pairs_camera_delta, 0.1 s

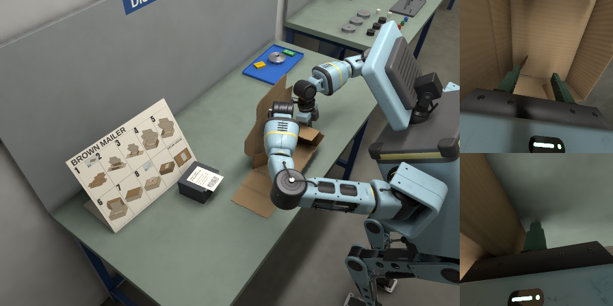R 340 -85 1571, 21 79 58, 55 -58 59, 0. L 178 0 1410, -1 69 73, 78 46 -43, 63. Base. Camera 1102, -2 -70 -72

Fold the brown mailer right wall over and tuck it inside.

R: position x=-2 y=+0 z=+1 rotation rx=+0.6 ry=+1.4 rz=-1.7 | L: position x=-1 y=+5 z=+4 rotation rx=-0.5 ry=+0.6 rz=-0.6 grip=+1 | base forward=+0 left=+0 turn_left=+0.0
